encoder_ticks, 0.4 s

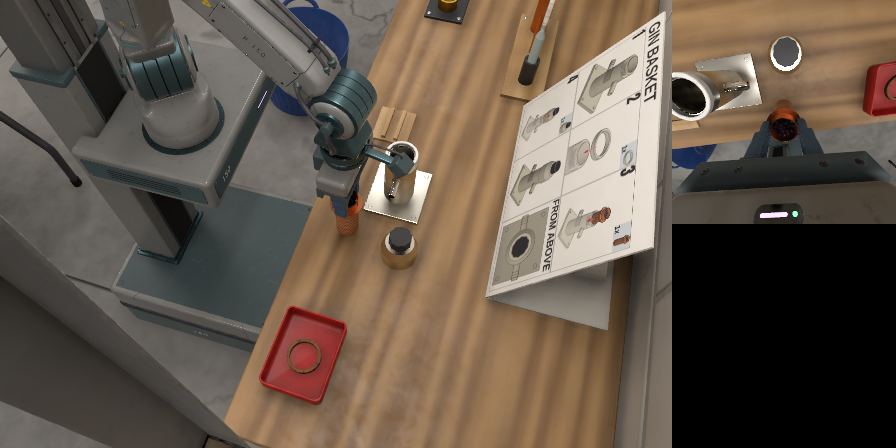R joints 52 15 36 116 -11 52 -5, 449 -148 106, 0 0 -100, -9 -100 0, 38. Torso joints 429. Camera 610 -613 889, -18 46 -87, 95 30 -4
2642,2223,2459,3373,1917,2637,1993,38,429

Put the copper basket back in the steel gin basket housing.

2644,2154,2471,3276,1977,2786,1958,0,429
